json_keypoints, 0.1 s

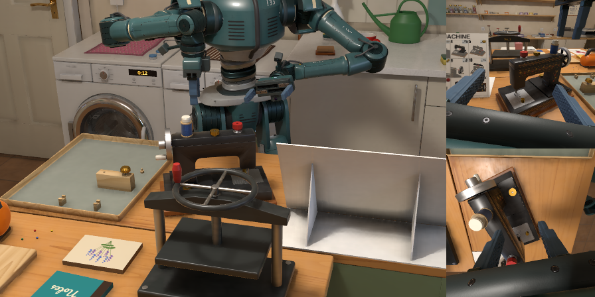R 474 -309 286, 0 0 -100, -93 37 0, 56. L 414 -74 230, 76 -64 -6, -64 -74 -21, 110. Base. Camera 2088 -742 888, -87 27 -42, 31 95 -3
{"right": {"points": [474.2, -308.9, 406.1, 509.0, -322.7, 286.0, 438.8, -295.0, 286.1]}, "left": {"points": [322.1, 3.4, 236.8, 372.2, -121.8, 215.9, 455.2, -26.0, 243.4]}, "base": [0.0, 0.0, 0.000]}

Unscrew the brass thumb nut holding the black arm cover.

{"right": {"points": [487.1, -303.2, 411.6, 519.3, -322.4, 291.5, 454.3, -283.8, 291.7]}, "left": {"points": [322.1, 3.4, 236.7, 372.0, -121.8, 215.9, 455.1, -26.0, 243.0]}}
